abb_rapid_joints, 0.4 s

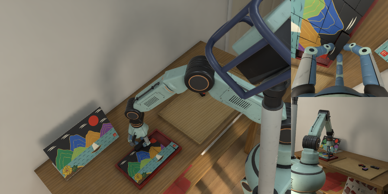R joints -32 45 83 -7 44 36, 484 316 44, 4 1 -100, 100 1 4, 27, tips 0 -24 146, 18 10 146, -17 10 146. Torso joints 278. Base. Camera -226 748 1221, 56 -40 -73, -69 -71 -13
MoveAbsJ [-32.3,44.5,83.0,-7.0,44.0,36.4], vmax, fine, tool0;
g_MoveTo 26.7;
Set_thumb [0.0,-24.3,146.4];
Set_index [17.5,10.0,145.8];
Set_middle [-16.8,10.1,146.3];
Set_torso [277.6];
Set_base [0.0,0.0,0.0];

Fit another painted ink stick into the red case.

MoveAbsJ [-32.7,44.8,82.8,-7.0,44.1,36.8], vmax, fine, tool0;
g_MoveTo 22.8;
Set_thumb [0.0,-21.9,145.6];
Set_index [17.2,7.7,145.2];
Set_middle [-16.6,8.2,146.0];
Set_base [0.0,-0.2,0.0];
